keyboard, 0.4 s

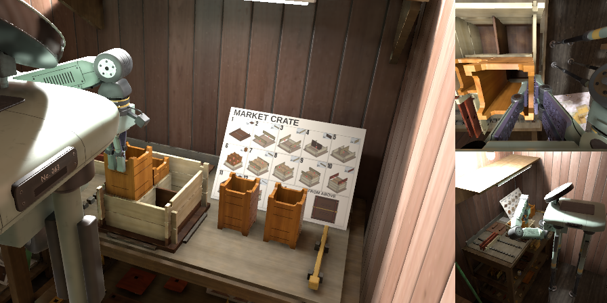R -248 445 885, 0 100 0, -35 0 -94, 7. Base. Camera 663, 2 41 91, 100 -6 0

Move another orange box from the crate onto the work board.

> d1 r28 s1 x7
